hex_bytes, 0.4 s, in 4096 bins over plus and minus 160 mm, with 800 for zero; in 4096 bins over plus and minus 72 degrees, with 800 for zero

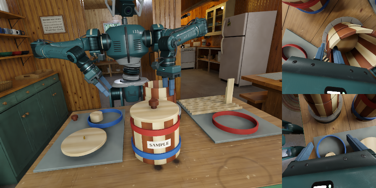R -175 201 699, 54 84 6, 11 0 -99, 110. L 109 220 659, 1 100 0, -53 0 85, 28. Base. Camera 372, -2 32 95, 100 8 0

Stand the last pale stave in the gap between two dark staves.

8008008008008008000007FF800761800800800BEC800800800
